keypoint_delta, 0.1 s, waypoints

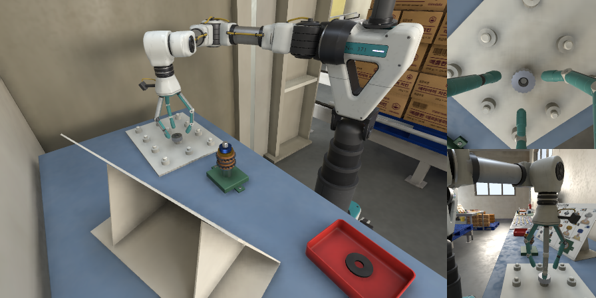R -196 428 754, 1 100 0, 57 0 82, 66, tips 0 -40 199, 34 20 199, -34 20 199. Base. Camera 490, -3 57 82, 100 6 0

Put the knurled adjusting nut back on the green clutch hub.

R498526503499500499498501500t500501500i500500500m500500500 B500500500
